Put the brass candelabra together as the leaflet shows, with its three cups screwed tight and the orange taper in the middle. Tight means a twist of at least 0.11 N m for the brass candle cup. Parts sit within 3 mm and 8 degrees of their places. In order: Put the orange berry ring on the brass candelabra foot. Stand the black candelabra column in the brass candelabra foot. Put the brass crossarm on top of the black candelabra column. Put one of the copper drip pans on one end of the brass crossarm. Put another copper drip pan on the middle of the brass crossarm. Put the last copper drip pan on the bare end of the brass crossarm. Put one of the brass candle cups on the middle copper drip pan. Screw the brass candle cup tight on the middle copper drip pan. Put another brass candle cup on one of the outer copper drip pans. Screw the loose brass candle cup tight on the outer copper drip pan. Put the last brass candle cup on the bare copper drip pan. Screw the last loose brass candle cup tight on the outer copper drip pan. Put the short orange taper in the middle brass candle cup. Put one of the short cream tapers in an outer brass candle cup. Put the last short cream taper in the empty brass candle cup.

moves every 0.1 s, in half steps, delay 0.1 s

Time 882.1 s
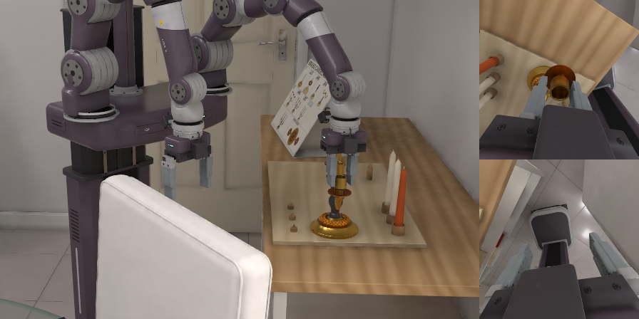C518 R476636613499600500430500428094e452515627 L564638635500600500411500454038e529533671

L497498501500376500500
L497498501500376500500
L497498501500378500500
L497498501500378500500
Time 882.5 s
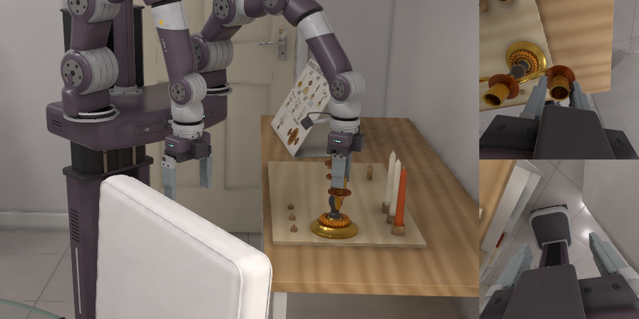C518 R476636613499600500430500428094e452515627 L564638635500600500470500405038e529533671

L497498501501378498500
L497498501501378498500
L497498501498378499500
L498498499498376499500
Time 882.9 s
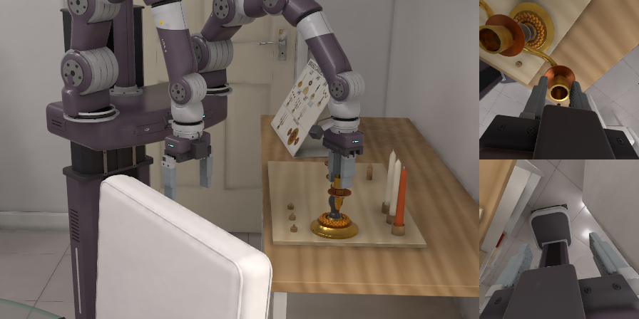C518 R476636613499600500430500428094e452515627 L564638635500600500564500423038e528533671

L498498499500376500500
L497498501500376500500
L499498502500378500500
L499498502501384498500
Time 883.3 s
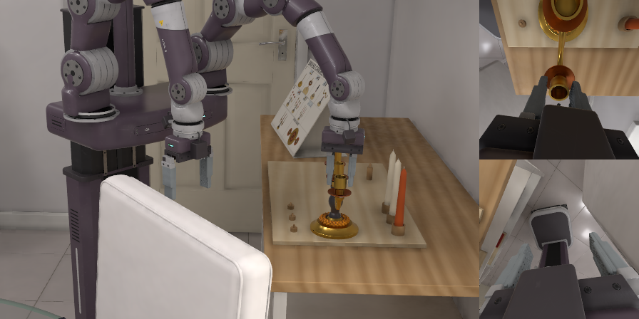C518 R476636613499600500430500428094e452515627 L564638635499600500600501503038e528533671

L498498499501414498500
L497498501500450500462
L497498501500480500500
hold
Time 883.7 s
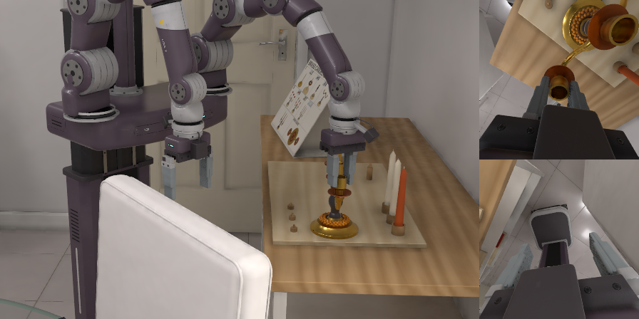C518 R476636613499600500430500428094e452515627 L564638635500600500589500545028e528533671

hold
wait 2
L499498502498550499500
L499498502498600499500
L499498502500620500500
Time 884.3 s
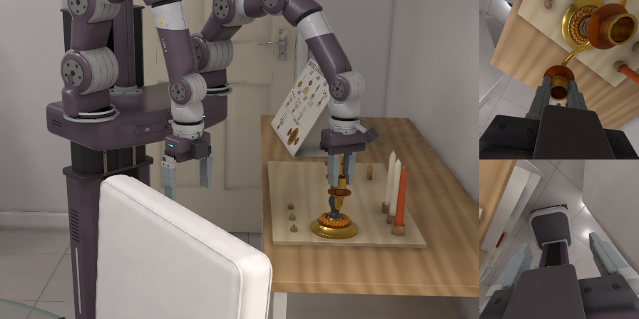C518 R476636613499600500430500428094e452515627 L564638635500600500595500532028e528533671

L497498501500622500500
L497498501500622500500
L499498502500622500500
L499498502500622500500
